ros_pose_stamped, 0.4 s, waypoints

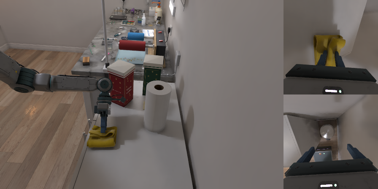R 724 -239 224, 0 0 -100, 0 -100 0, 110. L 501 348 33, 6 -71 -71, 6 -70 71, 26. Camera 671 -225 687, -1 80 -60, 100 5 5
right_pose: {position: {x: 0.7243, y: -0.2390, z: 0.2244}, orientation: {x: 1.000, y: 0.000, z: -0.001, w: 0.001}}
right_gripper: {position: 0.1100}
left_pose: {position: {x: 0.5006, y: 0.3480, z: 0.0333}, orientation: {x: 0.923, y: 0.037, z: 0.015, w: 0.383}}
left_gripper: {position: 0.0264}

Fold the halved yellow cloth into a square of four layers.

right_pose: {position: {x: 0.7242, y: -0.2390, z: 0.2245}, orientation: {x: 1.000, y: 0.000, z: -0.001, w: 0.001}}
left_pose: {position: {x: 0.5001, y: 0.3586, z: 0.0452}, orientation: {x: 0.931, y: 0.040, z: 0.015, w: 0.364}}
